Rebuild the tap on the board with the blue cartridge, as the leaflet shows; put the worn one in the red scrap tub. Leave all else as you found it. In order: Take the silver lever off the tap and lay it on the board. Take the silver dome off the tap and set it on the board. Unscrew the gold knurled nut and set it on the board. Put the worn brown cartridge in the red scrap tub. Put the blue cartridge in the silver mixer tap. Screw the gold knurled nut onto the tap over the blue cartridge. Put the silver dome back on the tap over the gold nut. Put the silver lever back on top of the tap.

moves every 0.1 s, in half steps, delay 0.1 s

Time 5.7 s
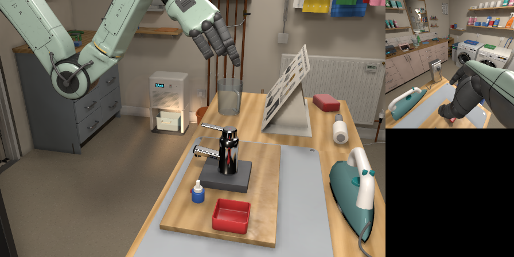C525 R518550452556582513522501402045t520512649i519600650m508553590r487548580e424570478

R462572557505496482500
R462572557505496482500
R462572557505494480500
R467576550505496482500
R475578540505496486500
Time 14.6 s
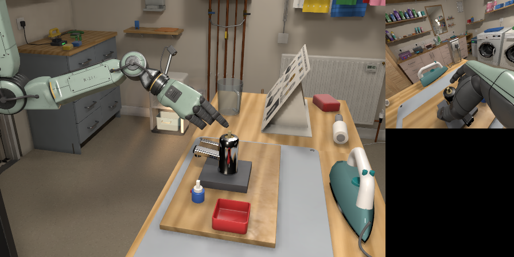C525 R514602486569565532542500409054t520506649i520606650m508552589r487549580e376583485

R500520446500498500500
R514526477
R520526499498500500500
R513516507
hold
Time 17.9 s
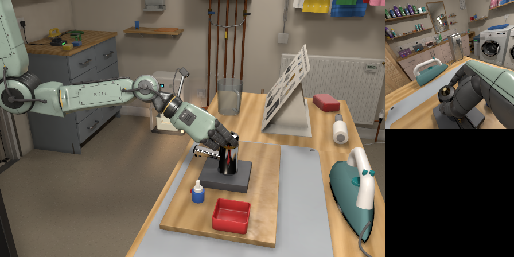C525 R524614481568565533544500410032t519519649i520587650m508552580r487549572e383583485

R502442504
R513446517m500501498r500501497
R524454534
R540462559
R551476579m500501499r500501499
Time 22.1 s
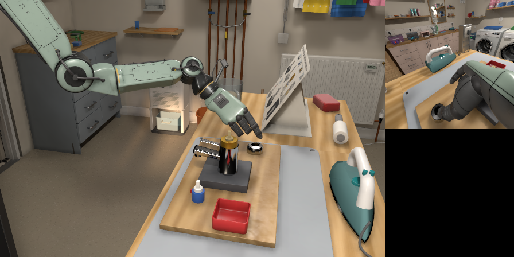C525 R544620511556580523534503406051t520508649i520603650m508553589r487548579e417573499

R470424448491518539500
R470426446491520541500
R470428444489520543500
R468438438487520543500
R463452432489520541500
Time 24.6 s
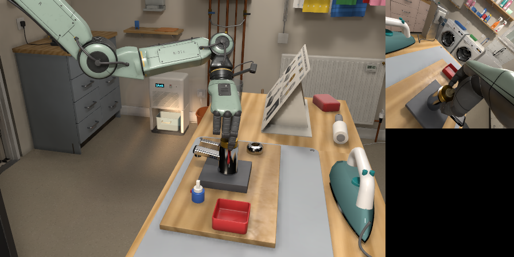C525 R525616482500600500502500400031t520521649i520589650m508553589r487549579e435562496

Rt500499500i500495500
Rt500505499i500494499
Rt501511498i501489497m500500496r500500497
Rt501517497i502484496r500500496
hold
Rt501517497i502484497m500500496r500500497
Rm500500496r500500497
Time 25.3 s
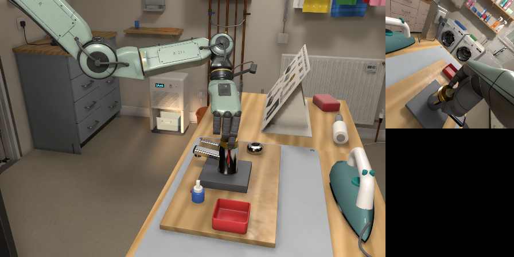C525 R525617482500600500502500400027t519523648i520586650m508553585r487549576e435562496

Rr500500497
R500498500500498500500t502520497i503481496m500500496r500501497
R500498500500480500500t502524495i503476494r500501497
R500498500500460500500t502525495i503475494m500500496r500501497
R500498500500450500500t502526494i504474493m500500497r500501497
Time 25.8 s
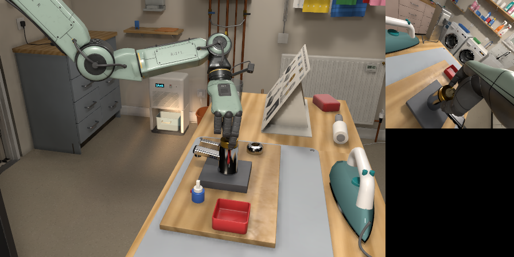C525 R525617482500600500513500401026t520524649i519586650m508553579r487550571e433563496

R500498500500448500500m500501497
R500498500500438498500
R500498500500428498500i504474493r500502498
R498498500500428498500
R500500500500432498500
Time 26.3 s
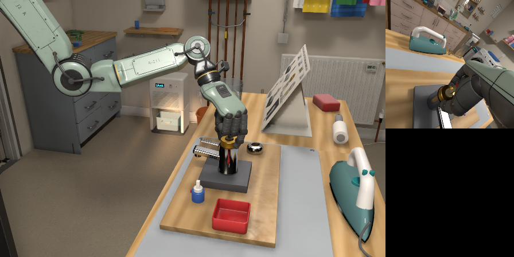C525 R525616482500600500566500425026t520525649i519586650m508554576r486551568e419572491

R500500500500434500500
R498498500502436500500
R498498500502438500500
R498500500502438500500t500525494
R498498500502438500500
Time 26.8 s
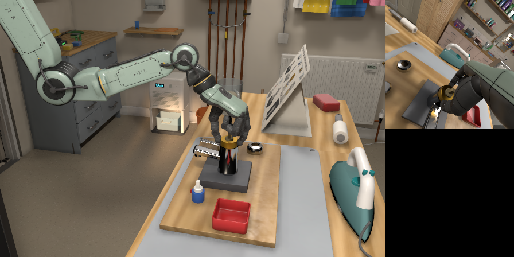C525 R525616482500600499598500478026t521525649i519586650m508554576r486552567e410576485

R498498500502438500500
R498500500500438500500
R498500500500438500500
R498498498502436502500
R498498498502432502500
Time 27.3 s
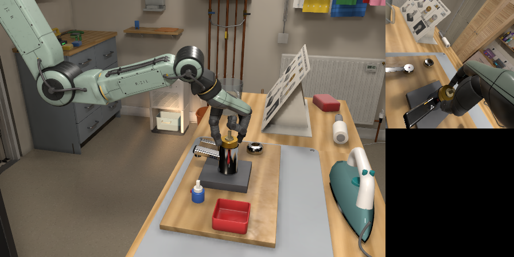C525 R525616482501600499593500537026t520525649i519586650m508554576r486552567e414575479

R498500498502428502500
R498498498502426502500
R498498498500426502500
R498500498500424502500
R498498498500426504500
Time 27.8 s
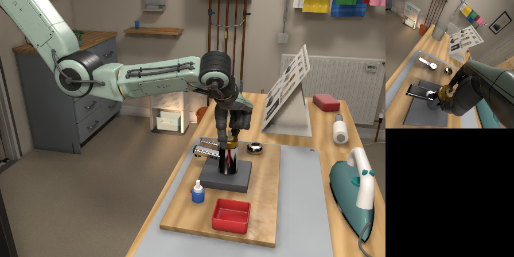C525 R525616482502600499547500588026t520525649i519586650m508554576r486552567e429566472

R498498498500430504500
R498498498500436504500t499525494
R498498496500444502500
R498498496500450502500
R498498498500458502500
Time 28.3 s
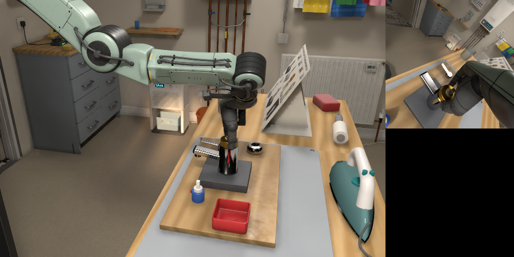C525 R525616482502600500488500599026t519525648i519587650m508554576r486552567e448550469

R500498498498478502500
R500498498498494504500
hold
hold
R498498498500502500500t500516497i503482496
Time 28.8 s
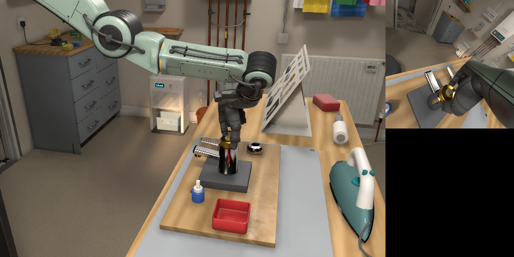C525 R525616482501600500474500597026t519525648i519586650m508554576r486552567e455541469

R498498498500504500500t500504499i501496499
Rt500499500i500501500
R500500500500506502500
R500500500500522502500t500499500i499500500
R498500500500540502500t500499500
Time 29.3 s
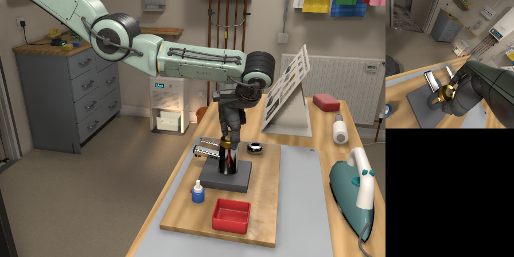C525 R525616482501600500479500598029t519523649i519589650m508554576r486552567e454543469

R498500500500550500500t500496500i500502500
R498500500500558500500t501493500i501506500m500499505r500498505
R498500500500564500500t501495500i501507500m500499507r500498506
R498502500500570500500i500504500m500500507r500499506
R498502500500576500500m500500507r500499507
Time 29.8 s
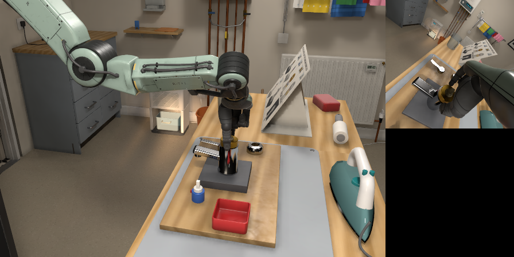C525 R525616482500600500533500594038t520517649i520595650m508553581r487550572e438559470

R498502500500578498500i500499500m500500506r500499506
R498502502500576498500i500499500m500499505r500498505
R500502502500572500500m500500503r500499503
R500500500500568500500
R500502500498566498500
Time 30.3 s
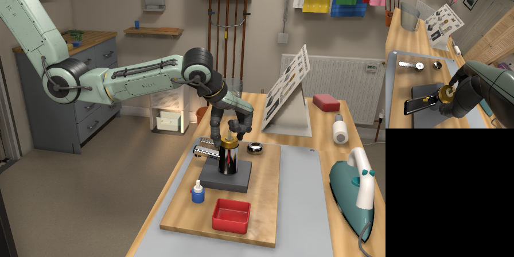C525 R525616482500600500587500549038t520517649i519595650m508553589r487548579e419572476

R500502502498562498500
R500500502498562500500
R500500500498562500500
R500502500498562500500
R500502502500562500500
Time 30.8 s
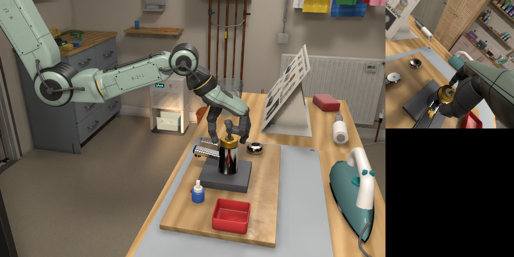C525 R525616482500600500600500491038t520517649i519595650m508553589r487548580e410576482

R500502502498562500500
R500502500498562500500
R502502502498564500500
R502500502498568502500
R500500502498572502500
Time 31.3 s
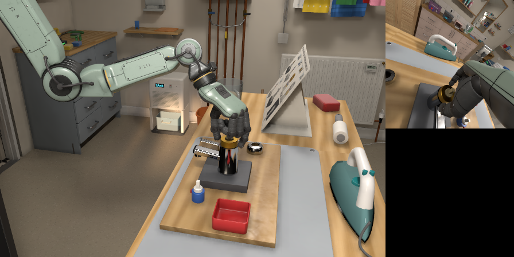C525 R525616482501600501571500430038t520517649i519595650m508553589r487548580e416574489

R500502502498576502500
R500502500498578502500
R500500500498580502500
R500498502500580504500
R500498502500574504500
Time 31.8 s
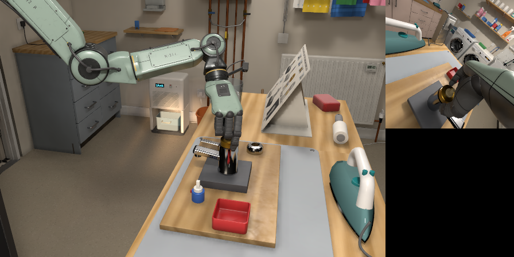C525 R525616482502600500512500401038t520517649i519595650m508553589r487548580e429566495

R500498500500570502500
R500498498500562502500
R500498500500552502500
R500498500500546502500
R500498500500542502500
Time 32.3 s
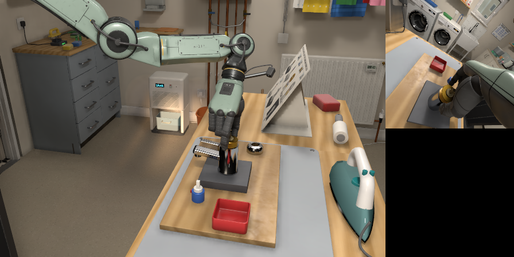C525 R525616482501600500454500411038t520517649i519595650m508553589r487548580e449549498

R500498500502526502500
hold
hold
R498498500500500500500
hold
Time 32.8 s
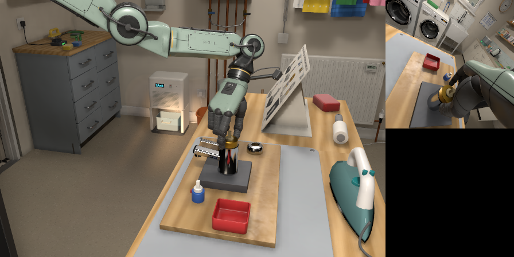C525 R525616482500600500440500420038t520517649i519595650m508553589r487548580e457540497

Rt500501500i500498500
R502500500500498500500t500505500i500495500
R500500500500496500500i500495500
R500500500500496500500i500495500
Rt499504500i500494500
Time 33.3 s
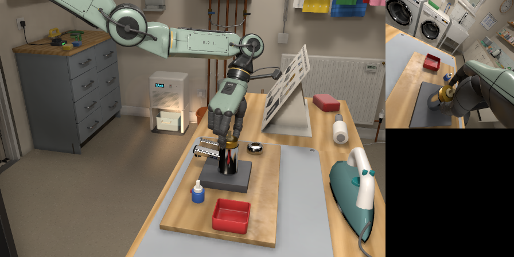C525 R525616482500600500441500419031t520521649i520590650m508553589r487548580e456540497

Ri500494500
R500500500500498500500t500504500i500499500
R500500502500482500500i501494499r500500499
R500500502500462500500t501511498i502488497m500500496r500500497
R498500500500454500500t501515497i502481496r500500496
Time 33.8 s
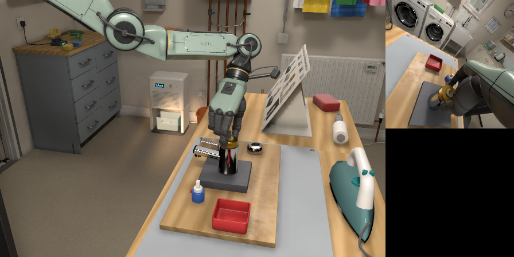C525 R525616482500600500450500413028t520523649i519588650m508553589r487549579e454543497

R498500500500448500500
R500500500498440500500t500516497m500500496r500500497
R500500502498434498500r500500497
R500500502500428498500m500500496r500500497
R498500500500422498500i503482496m500500496r500501497
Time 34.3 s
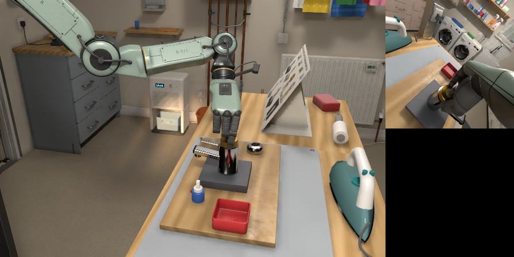C525 R525616482500600500504500400026t520525648i519587650m508553583r487549574e437560497

R498500500500422498500r500501497
R500500500500424500500m500500497r500501497
R500500500500426500500m500500497r500501497
R498500500502428498500
R498500500502432498500m500501498r500501498
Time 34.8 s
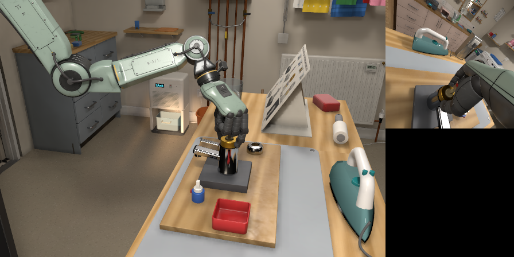C525 R525616482499600499570500429026t521524649i520587650m508553577r487550569e418573491

R498500500502434498500
R498500500502436500500
R498500500502438500500
R498500500502438500500
R498500500502438500500
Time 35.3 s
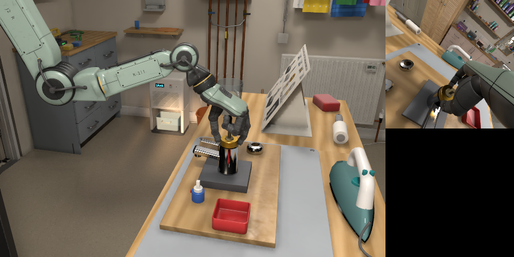C525 R525616482500600499599500483027t520525648i520587650m508554576r487551568e410576485

R498500500502438500500
R498500500502438500500
R498500500502436502500
R498500498502434502500
R500500498502432502500
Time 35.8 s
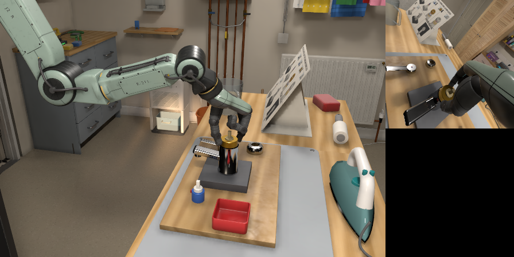C525 R525616482501600499590500543027t520525648i520587650m508554576r487551568e415574479

R500500498502430502500
R498500498502426502500
R500500498502422502500
R500500498502422504500
R500500498500426504500
